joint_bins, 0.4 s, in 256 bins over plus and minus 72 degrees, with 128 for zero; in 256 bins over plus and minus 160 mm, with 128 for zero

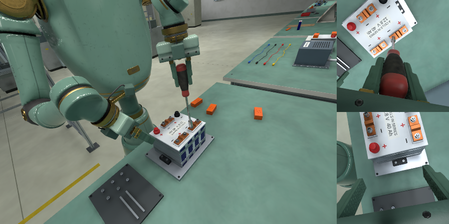R joints 5 19 -8 113 96 -127 -19, 346 -170 200, 1 50 -86, 100 -1 0, 94. L joints 104 8 -117 99 -106 74 18, 402 -1 312, 8 -1 -100, 76 65 6, 29. Torso joints 525. Base. Camera 680 -335 504, -61 55 -57, 73 66 -15

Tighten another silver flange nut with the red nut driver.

128 128 128 128 128 128 128 218 123 131 133 128 122 134 206 46 129 128 128 128
